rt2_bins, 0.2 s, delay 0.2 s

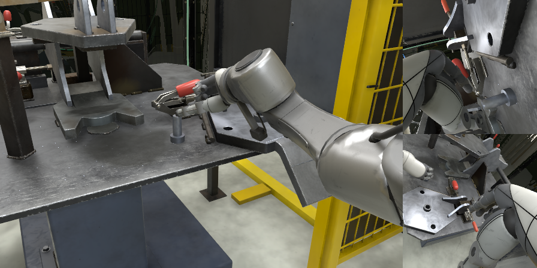R 449 -339 327, 0 0 -100, 100 0 0, 104, tips 9 -10 133, 25 112 135, 7 113 135, -11 113 131. L 774 -120 80, 88 -9 -47, 10 99 1, 24, tips 14 -23 134, 17 -79 135, 7 -47 81, -11 -43 71. Camera 557 543 341, 25 -87 -42, -96 -27 0

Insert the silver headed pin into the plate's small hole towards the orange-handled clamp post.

0 128 128 128 128 128 128 0 128 128 128 128 128 128 128 128 128 128 128 128 134 126 115 128 128 128 201 128 129 128 128 127 128 128 128 127 128 128 128
